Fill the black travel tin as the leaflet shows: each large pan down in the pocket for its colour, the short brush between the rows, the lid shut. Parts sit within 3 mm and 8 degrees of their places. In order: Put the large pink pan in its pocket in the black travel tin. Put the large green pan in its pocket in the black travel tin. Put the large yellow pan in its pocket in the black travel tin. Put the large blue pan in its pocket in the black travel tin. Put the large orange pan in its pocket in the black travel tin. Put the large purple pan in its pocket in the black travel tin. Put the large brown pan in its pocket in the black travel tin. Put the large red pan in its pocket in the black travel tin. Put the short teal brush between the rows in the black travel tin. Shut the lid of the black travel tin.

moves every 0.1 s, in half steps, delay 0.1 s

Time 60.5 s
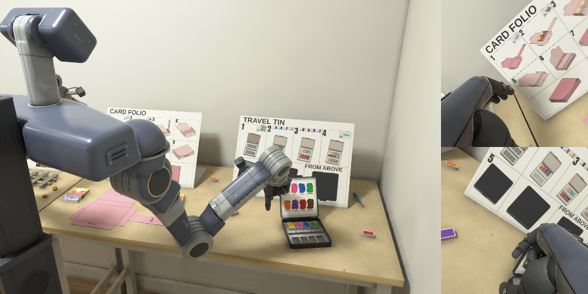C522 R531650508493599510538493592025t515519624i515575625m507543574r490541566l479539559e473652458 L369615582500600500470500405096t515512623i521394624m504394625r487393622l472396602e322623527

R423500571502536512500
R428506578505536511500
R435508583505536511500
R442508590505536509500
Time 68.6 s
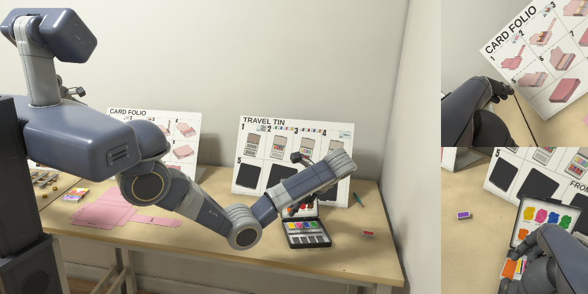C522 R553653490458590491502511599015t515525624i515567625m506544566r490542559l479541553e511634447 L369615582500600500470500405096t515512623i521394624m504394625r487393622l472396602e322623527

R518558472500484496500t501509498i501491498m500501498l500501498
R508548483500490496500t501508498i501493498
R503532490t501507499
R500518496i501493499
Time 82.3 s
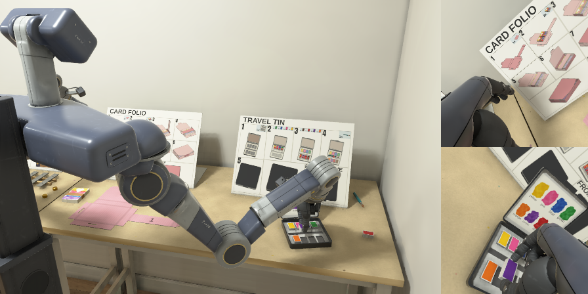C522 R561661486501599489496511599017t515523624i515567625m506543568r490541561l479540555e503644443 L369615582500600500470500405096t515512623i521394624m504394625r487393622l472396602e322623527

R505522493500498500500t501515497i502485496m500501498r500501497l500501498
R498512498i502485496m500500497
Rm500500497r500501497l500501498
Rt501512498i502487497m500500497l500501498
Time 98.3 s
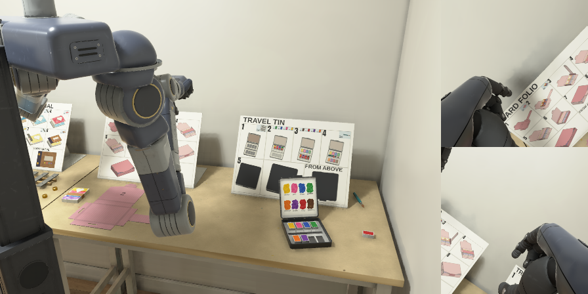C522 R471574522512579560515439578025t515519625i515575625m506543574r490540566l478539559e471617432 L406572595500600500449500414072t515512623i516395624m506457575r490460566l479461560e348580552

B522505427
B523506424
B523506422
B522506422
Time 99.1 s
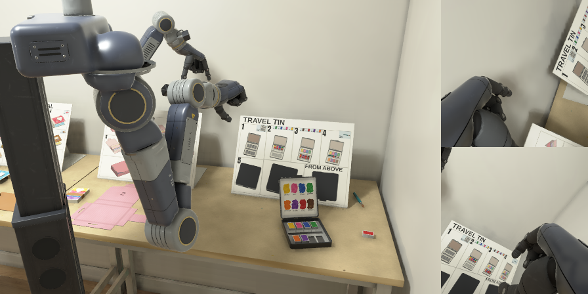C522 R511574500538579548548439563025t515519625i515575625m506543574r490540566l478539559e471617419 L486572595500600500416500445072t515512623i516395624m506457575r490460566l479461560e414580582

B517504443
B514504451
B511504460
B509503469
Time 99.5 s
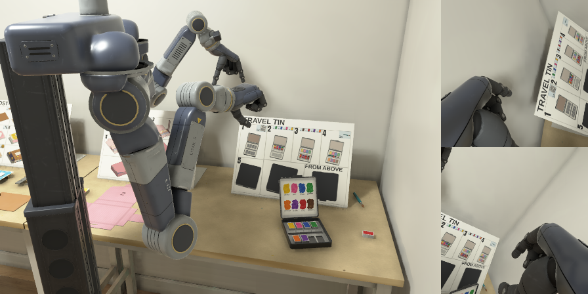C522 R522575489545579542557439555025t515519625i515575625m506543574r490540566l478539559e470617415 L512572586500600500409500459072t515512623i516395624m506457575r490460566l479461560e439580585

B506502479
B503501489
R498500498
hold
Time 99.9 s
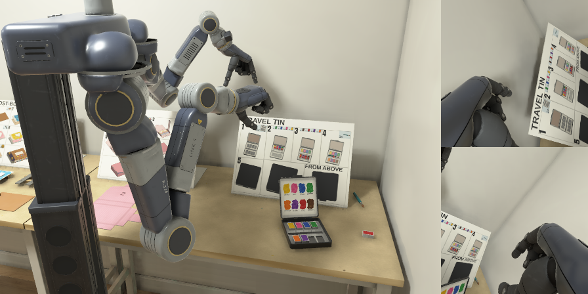C522 R525575486546579540560439552025t515519625i515575625m506543574r490540566l478539559e469617414 L518572583500600500407500463072t515512623i516395624m506457575r490460566l479461560e445580585

hold
hold
hold
L503508492t500495501i500504501
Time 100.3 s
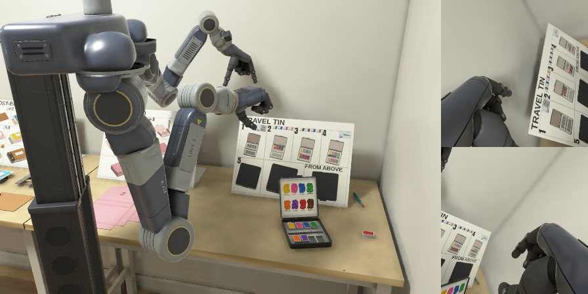C522 R524575486546579540560439552025t515519625i515575625m506543574r490540566l478539559e469617414 L518572583500600500407500463072t515512623i516395624m506457575r490460566l479461560e445580585

L508518485t500488501i500511501e490502499
L517530474500504500500i500512501e486504500
L525544463498508498500t500487500i500514500e498520488
L536562454496514498500t500487500i500513500e505542474
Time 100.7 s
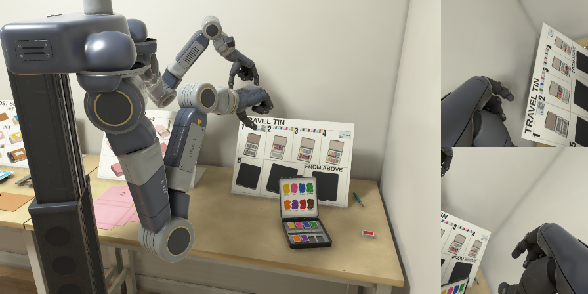C522 R524575486546579540560439552025t515519625i515575625m506543574r490540566l478539559e469617414 L522579578500600499406500465053t515500624i516408625m506457575r490460566l479461560e444583584

L545576449494518497500t500486500i500513500e506548467
L544586453492522497500t500486500i500513500
L539590459492524497500t500488500i500512500
L539592465490522497500t500491500i500505500
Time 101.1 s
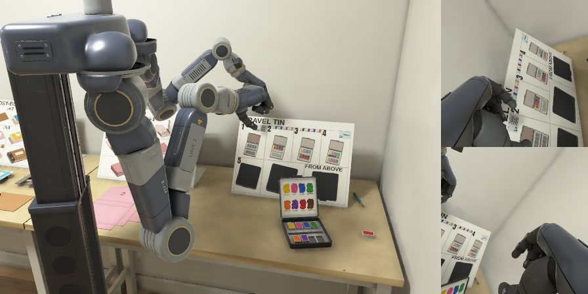C522 R525575486546579540560439552025t515519625i515575625m506543574r490540566l478539559e469617414 L532598568501600494402500481028t515483624i516425625m506457575r490460566l479461560e444594575

L542592469488522497500t500499500i500504500
L542594471490520497500t500498500i499502500
L540598471490518497500t500501500
L540600469490518499500t500494499i500506499m500500498r500500499l500500498
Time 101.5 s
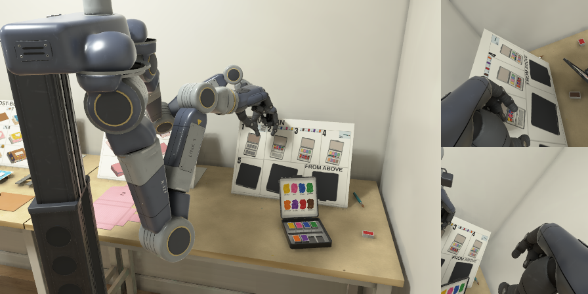C522 R524575486546579540560439552025t515519625i515575625m506543574r490540566l478539559e469617414 L541619561501599485400500497022t515480624i515428625m506457575r490460566l479461560e445602567

L541598465490518499500t500498500i500502500m500499500r500499500l500500499
L543592459490518499500t500492499i501507499m500500498r500500499l500500499
L544584453490520499500t500501501i500498501m500500501r500500501l500500501
L545578443490520501500
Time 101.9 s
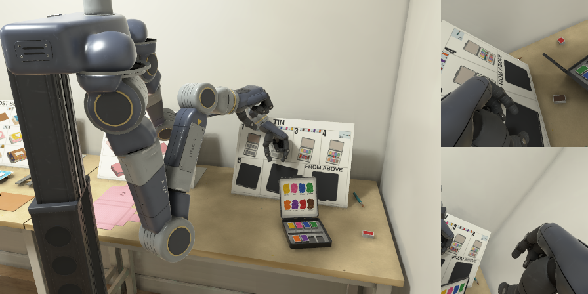C522 R524575486546579540560439552025t515519625i515575625m506543574r490540566l478539559e469617414 L551640552497597477401500512015t515474624i516433625m506457573r490460566l479461559e451605562

L546572437492520501500
L544564435494518499500
L538556434496518500500
L529546443496516500500e548488488
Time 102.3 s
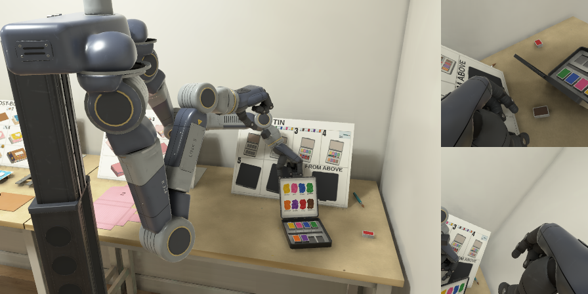C522 R525575486546579540560439552025t515519625i515575625m506543574r490540566l478539559e469617414 L561656538492596473404499527020t515477625i515429626m506457574r490460566l479461560e463603559

L522536454498510500500
L512526471500506498500
L504518484
L501510494
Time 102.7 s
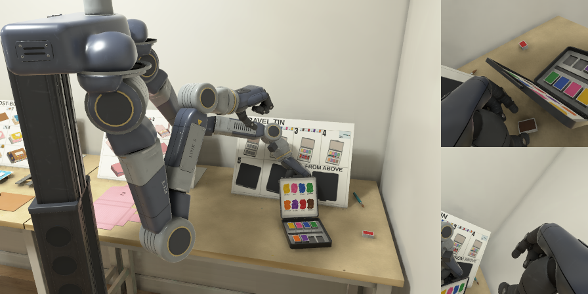C522 R525575485546579540560439552025t515519625i515575625m506543574r490540566l478539559e469617414 L564663531490596473405500532020t515477625i515429626m506457574r490460566l479461560e468602556

hold
hold
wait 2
L489496505500498502500
L482492512498496502500
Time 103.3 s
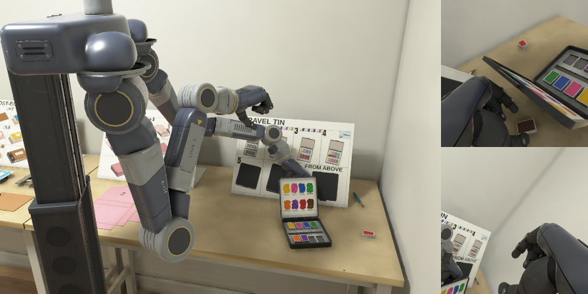C522 R525575485546579540560439552025t515519625i515575625m506543574r490540566l478539559e469617414 L564663531491596473405500532020t515477625i515429626m506457574r490460566l479461560e467602556

L485486520496494498500
L491484521495492493500
L502494496499490496500
L510506469502490500500
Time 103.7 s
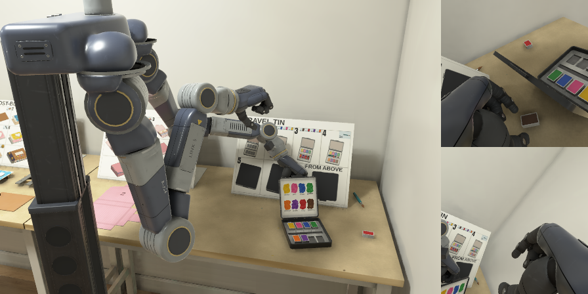C522 R524575486546579540560439552025t515519625i515575625m506543574r490540566l478539559e469617414 L562661535495595470404503527020t515478625i515429626m506457574r490460566l479461560e463604556

L506510468504492502500
L500510482504494502500
L497504492502498502500
hold
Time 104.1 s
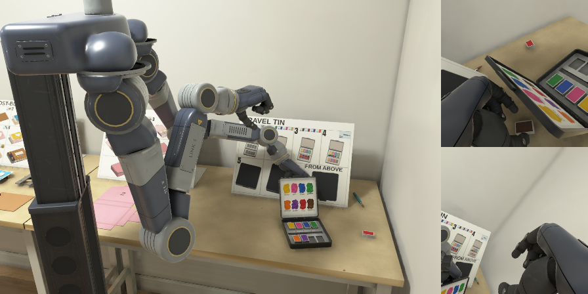C522 R525575485546579540560439552025t515519625i515575625m506543574r490540566l478539559e469617414 L563663530494596472402500521020t515478625i515429626m506457574r490460566l479461560e464605555

hold
hold
L500508500500498500500
L502518500
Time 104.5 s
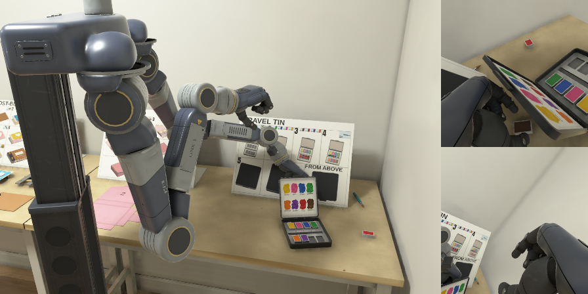C522 R524575486546579540560439552025t515519625i515575625m506543574r490540566l478539559e469617414 L563663530494596471402500521020t515478625i515429626m506457574r490460566l479461560e464605554

L502524500
L502526500
L500522498
L498514498
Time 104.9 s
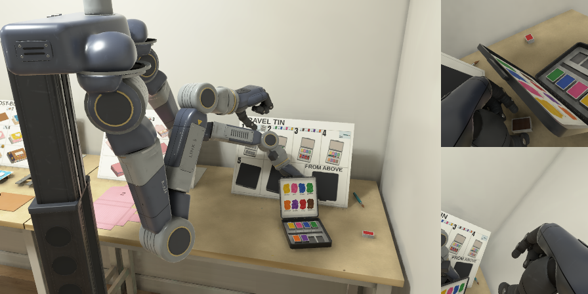C522 R524575485546579540560439552025t515519625i515575625m506543574r490540566l478539559e469617414 L564669530494596471402500521020t515478625i515429626m506457574r490460566l479461560e466605553

hold
hold
L498498498
hold
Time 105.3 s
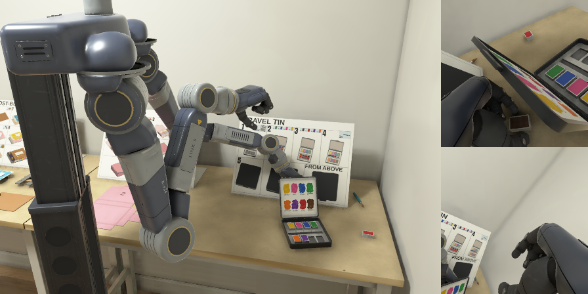C522 R524575485546579540560439552025t515519625i515575625m506543574r490540566l478539559e469617414 L564670530494596471402500521020t515478625i515429626m506457574r490460566l479461560e466605553

Lt500494500i500505500
Lt500493500i500506500
L498498500i500506500
Lt500498499i500503499
Lt500494498i500507498m500500499r500500499l500500499
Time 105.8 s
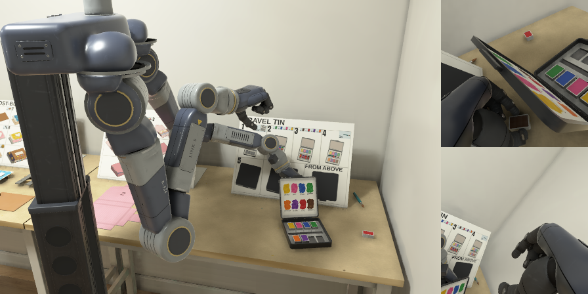C522 R524575485546579540560439552025t515519625i515575625m506543574r490540566l478539559e469617414 L564670530494596471402500521010t515471625i516435626m506457574r490460566l479461560e466605553

Lt500497500i500503500m500499500
Lt500496499i500505499
Lt501490497i502510497m500500497r500500497l501499498
Lt501485495i502515495l501499497
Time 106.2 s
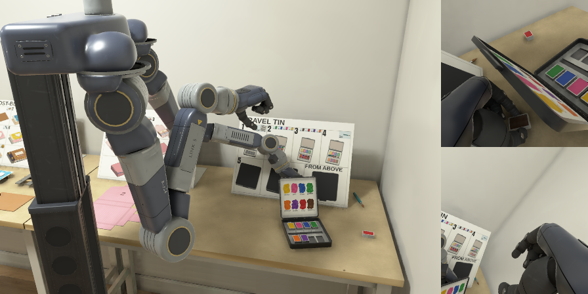C522 R524575485546579540560439552025t515519625i515575625m506543574r490540566l478539559e469617414 L564670530494596471402500521008t515469624i515438625m506456573r490460565l479461559e466605553

L498496498r500500497
L498490498m500500497r500500497l500500498
L496484498m500500497r500500497l500500498
L496476500t501486496m500500497r500500497l500500498e497494512
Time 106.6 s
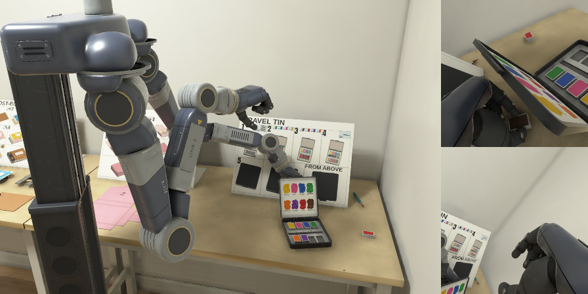C522 R525575485546579540560439552025t515519625i515575625m506543574r490540566l478539559e469617414 L564669530494596471402500521007t516469624i515439625m507456569r490460561l479460555e465605553

L499460508500496500500m500500497r500500497l500499498
L505444521498490500500
L512428534494480501500m500500497r500499498l500499498
L521416541492472501500
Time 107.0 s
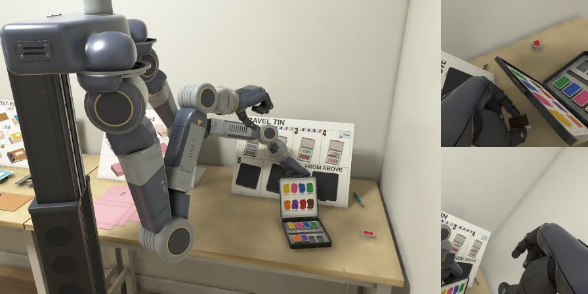C522 R524575485546579540560439552025t515519625i515575625m506543574r490540566l478539559e469617414 L565657534497595469401500512007t516469624i515438625m507456566r490460558l478459553e464604557

L530404536494472499500m500500497r499499498l500499498
L534400520494474497500e519476525
L535408490495478495500
L531422458499486496500m500499499r500498499
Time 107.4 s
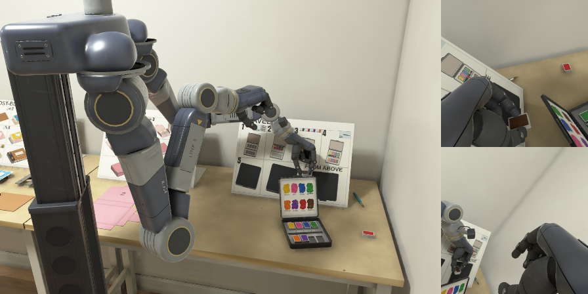C522 R524575486546579540560439552025t515519625i515575625m506543574r490540566l478539559e470617414 L573636539505593465400503492006t516469624i515438625m507456563r490459557l478458551e467600561

L526446425500492496500
L518472402502494498500
L507500392504494499500e528502469
L499520393504492499500e523508465
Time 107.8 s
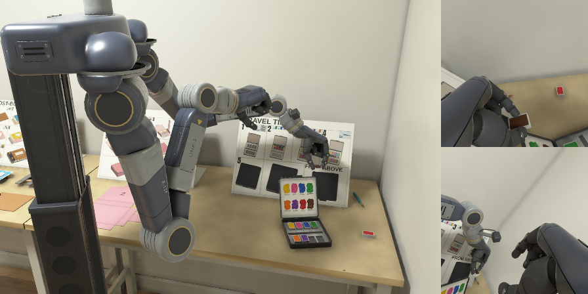C522 R525575485546579540560439552025t515519625i515575625m506543574r490540566l478539559e469617414 L578630519508594467401504487007t516468624i515438625m507455563r490457556l478458551e473599556

L493542398504490500500
L490558404504490502500
L487570412504486502500
L484576421503484504500
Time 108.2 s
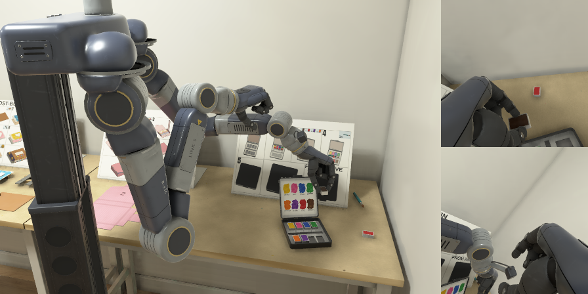C522 R524575485546579540560439552025t515519625i515575625m506543574r490540566l478539559e469617414 L577642498510595470402503478007t516468624i515438625m507455563r490457556l478458551e476603546

L484578436501484504500
L486576450502484502500
L490566467502488502500e510504471
L494554481500492502500e510500481
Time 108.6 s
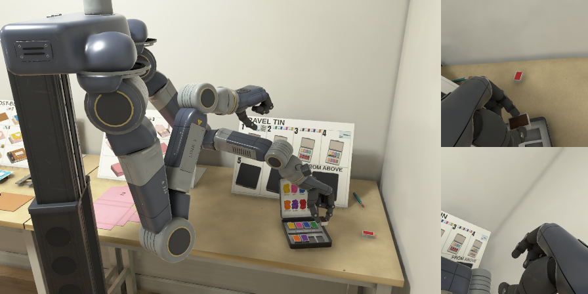C522 R524575485546579540560439552025t515519625i515575625m506543574r490540566l478539559e470617414 L574659487510596473405501468007t516468624i515438625m507455563r490457556l478458551e477606537

L497538492500494500500e506500487
L497524496
L498510500
hold
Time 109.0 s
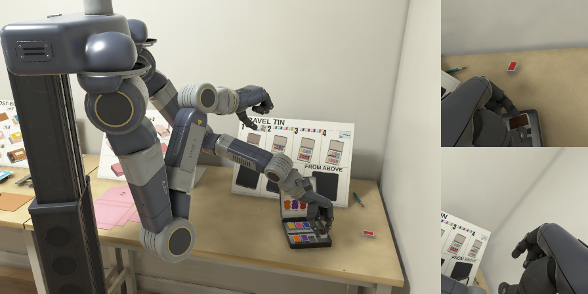C522 R525575485546579540560439552025t515519625i515575625m506543574r490540566l478539559e470617414 L574665486510596473406500466007t516468624i515438625m507455563r490457556l478458551e478606535

hold
L498502502500512500500
L497506506498522500500
L497504506498520498500
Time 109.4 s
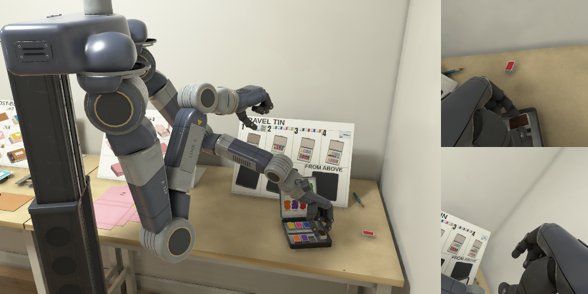C522 R524575485546579540560439552025t515519625i515575625m506543574r490540566l478539559e470617414 L574666486508596472404500473007t516468624i515438625m507455563r490457556l478458551e477606536

L498502504498514498500
L498502502
hold
hold
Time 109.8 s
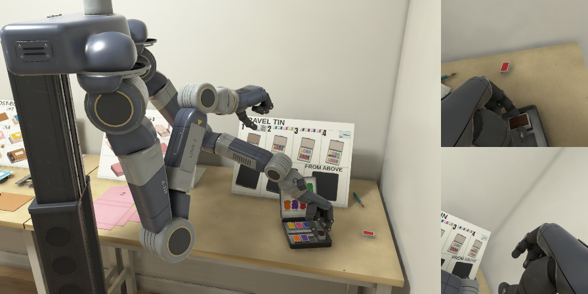C522 R524575485546579540560439552025t515519625i515575625m506543574r490540566l478539559e470617414 L574667487507595470402501479007t516468624i515438625m507455563r490457556l478458551e477606538

hold
Lt500486496i503514495
hold
L496498501
L496500501
hold
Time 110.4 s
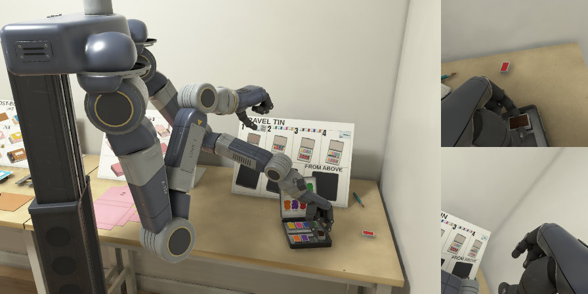C522 R525575485546579540560439552025t515519625i515575625m506543574r490540566l478539559e470617414 L573667487507595470402501479007t515469624i517439625m507455563r490457556l478458551e477606538

hold
hold
L498502498502494502500
L500504496501488504500
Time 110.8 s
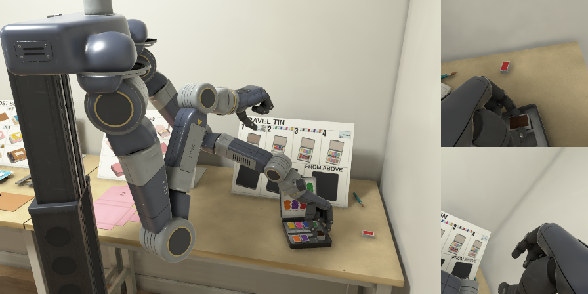C522 R524575485546579540560439552025t515519625i515575625m506543574r490540566l478539559e470617414 L573667487507595471403500478007t515469624i517439625m507455563r490457556l478458551e477606537

L500506498502490502500
L498506500500494502500
L496504500
L498502500
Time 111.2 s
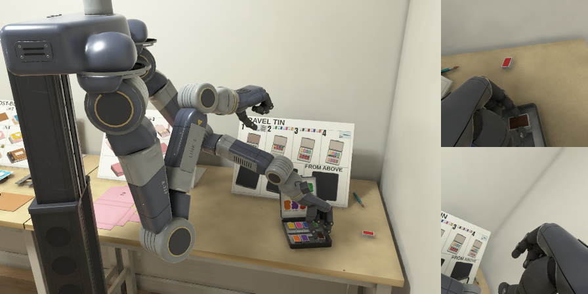C522 R525575485546579540560439552025t515519625i515575625m506543574r490540566l478539559e470617414 L573669486506596471404498473007t515469624i517439625m507455563r490457556l478458551e478606536

Lt502486496
L498500500
hold
hold
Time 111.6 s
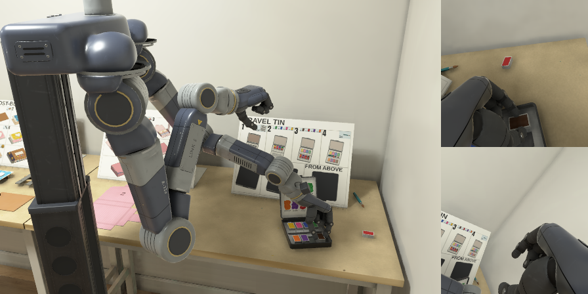C522 R525575485546579540560439552025t515519625i515575625m506543574r490540566l478539559e470617414 L573669486507596471404498473007t515469624i517439625m507455563r490457556l478458551e478606535

Lt502489497i501510497
Lt500496499i500503499
Lt500501500i500499500
Lt500502500i500498500
Lt500503500i500497500
Lt500503500i500496500
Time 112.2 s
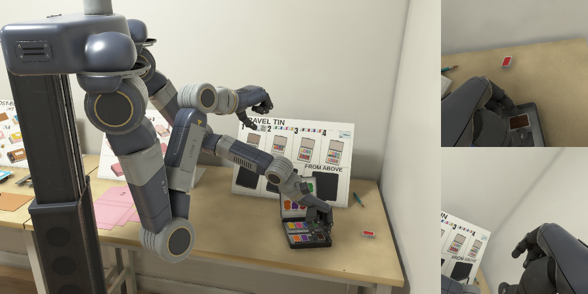C522 R524575485546579540560439552025t515519625i515575625m506543574r490540566l478539559e470617414 L573669486507596471404498473010t515471624i517438625m507455563r490457556l478458551e478606535

hold
Li500495501
Li500495501
L500496500i500494501
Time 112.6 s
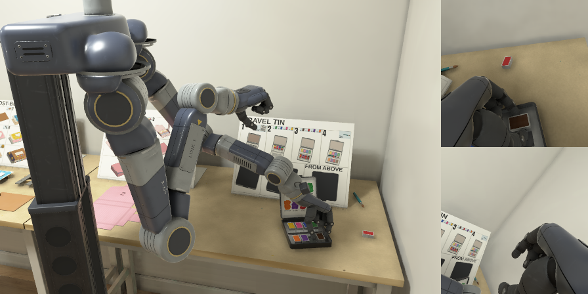C522 R524575485546579540560439552025t515519625i515575625m506543574r490540566l478539559e470617414 L573669486507596471404498473012t515473624i517437624m507455563r490457556l478458551e478606535

L502490500
L502484500i500494501
L498476502
L492462503502502500500
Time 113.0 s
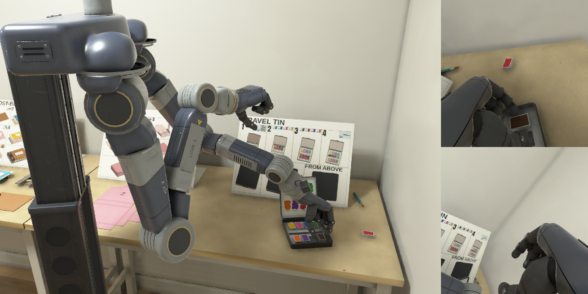C522 R525575485546579540560439552025t515519625i515575625m506543574r490540566l478539559e470617414 L574667487507596471404498473015t515473624i517432625m507455563r490457556l478458551e477606536

L481450506504504500500t500501500i499501500m500501505r500500503l501502502
L458448517506512501500m500501506r500501504l501503503e468508528
L432456528510520501500i498501500m500500507r500502507l500501504e445518536
L415468536512522501500m499500506r500501504l500501503e426526529
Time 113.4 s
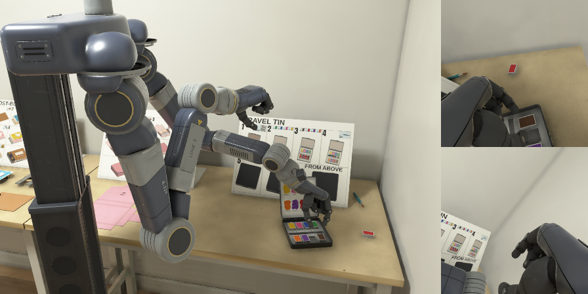C522 R525575485546579540560439552025t515519625i515575625m506543574r490540566l478539559e469617414 L567656490505597475402499479015t515474624i516432625m507456568r490458559l479461553e470608542

L405478537512524501500m499500505r500499504e411530517
L409484535512522501500m500500502r500500502l500500502e407528501
L418486530510520501500m500500502r500500502l500500502e411526485
L431486524508514501500e425520473
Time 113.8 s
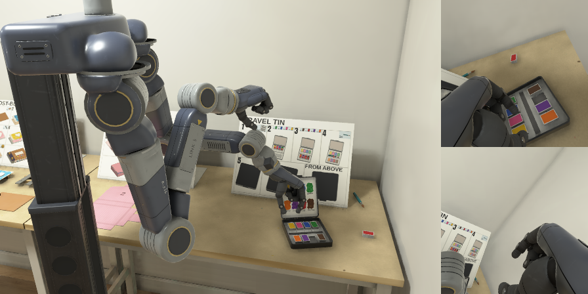C522 R524575486546579540560439552025t515519625i515575625m506543574r490540566l478539559e470617414 L548652498501598483400500495016t515474624i515431625m506456572r490458564l478461556e449615541

L445486517504508500500m500500502r500501501l501500502
L462490513502506502500r500501501
L475492509l501500502
Lr500500501l500500501
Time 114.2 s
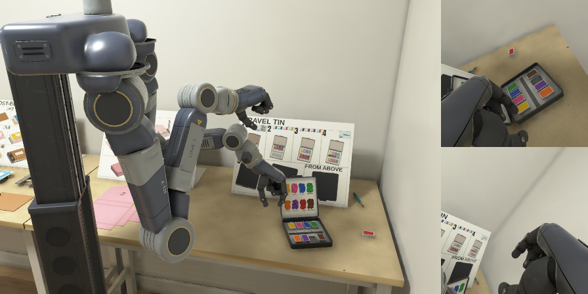C522 R524575485546579540560439552025t515519625i515575625m506543574r490540566l478539559e469617414 L537649502500599485400500501016t515474624i515431625m506457574r490459565l479461559e438618534

L494500499r500500501
L496500500
hold
B501499500
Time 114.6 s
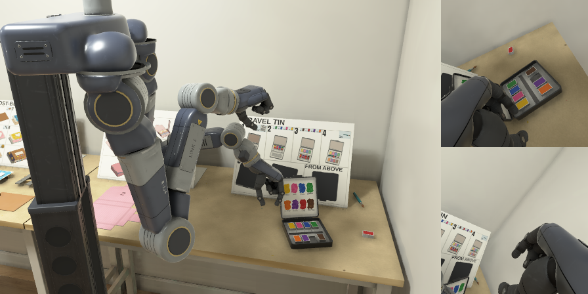C522 R525575485546579540560439552025t515519625i515575625m506543574r490540566l478539559e469617414 L536649502499599485400500501016t515474624i515431625m506456574r490460566l479461559e438618533

B506495499
B515488498
B526480497
B535473495
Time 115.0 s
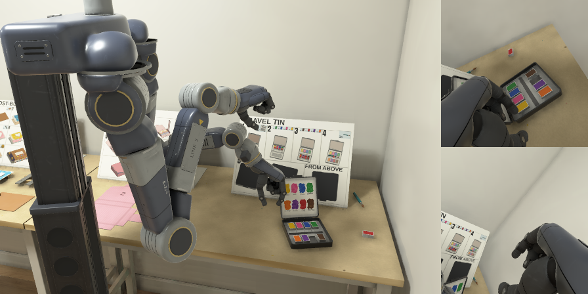C522 R528574483547579539559439552025t515519625i515575625m506543574r490540566l478539559e476617410 L540648499500599485400500501016t515474624i515431625m506456574r490460566l479461559e445618529

B542467494
B546463494
B547462494
B545464494
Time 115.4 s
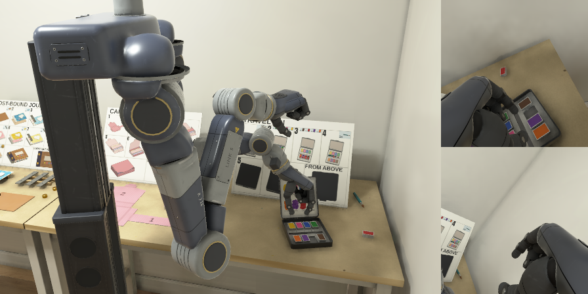C522 R551575467547579539561439551025t515519625i515575625m506543574r490540566l478539559e497617396 L563649484499599485400499503016t515474624i515431625m506456574r490460566l479461559e468618516

B542467494
B535472495
B526479497
B516487498
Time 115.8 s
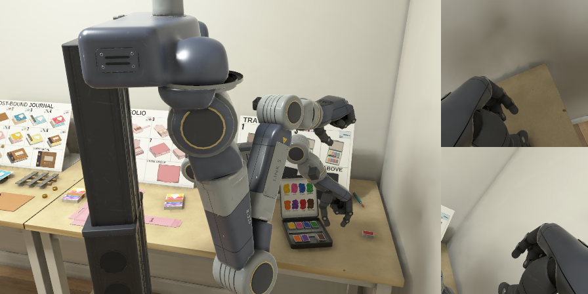C522 R570575454548579538562439550025t515519625i515575625m506543574r490540566l478539559e513617384 L582649470498599486400499505016t515474624i515431625m506456574r490460566l479461559e486618504

B507495499
hold
hold
hold
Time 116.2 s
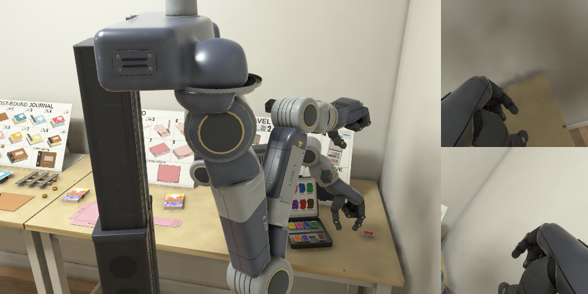C522 R572574452548579538561439550025t515519625i515575625m506543574r490540566l478539559e514617383 L585648468499599485400500505016t515474624i515431625m506456574r490460566l479461559e487618503

hold
hold
hold
hold
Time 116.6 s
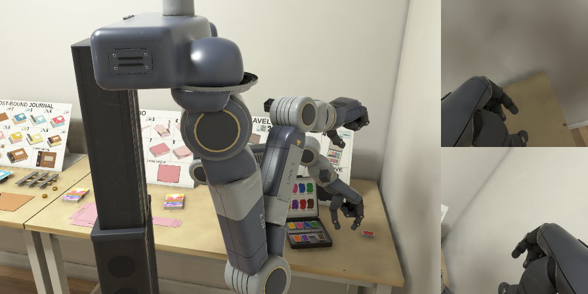C522 R573575452548579538562439550025t515519625i515575625m506543574r490540566l478539559e514617383 L585649468499599485400499505016t515474624i515431625m506456574r490460566l479461559e488618503

hold
hold
L505504505t500506500i500495500
L517508512500502500500t500510500i500491500
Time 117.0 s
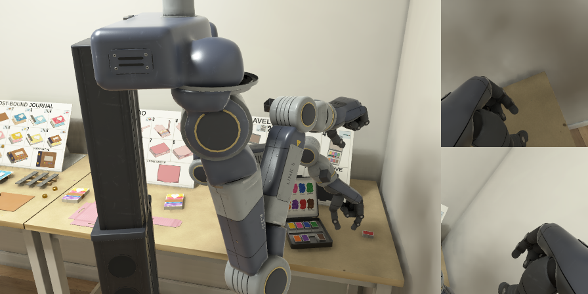C522 R572575452548579538562439550025t515519625i515575625m506543574r490540566l478539559e514617383 L585649468499599485400500505016t515474624i515431625m506456574r490460566l479461559e488618504

L531510526502506500500i500492500
L545512542506510499500t500505500
L560514554510518497500
L571514561512524498500
